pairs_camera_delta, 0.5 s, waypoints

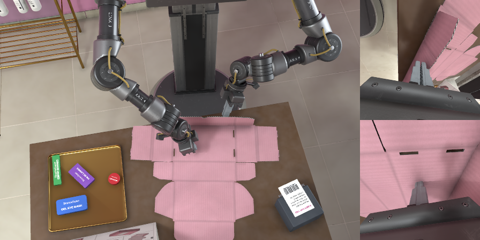R 51 104 1714, 34 38 86, -16 -88 45, 0. L 174 -23 1716, -24 77 59, 16 63 -76, 3. Base. Camera 2391, -4 -45 -89

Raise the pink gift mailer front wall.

R: position x=+0 y=+1 z=+4 rotation rx=+0.1 ry=+0.1 rz=-0.2 grip=+1 | L: position x=+50 y=-59 z=+52 rotation rx=+12.0 ry=+4.0 rz=+1.2 grip=+77 | base forward=+0 left=+0 turn_left=+0.0
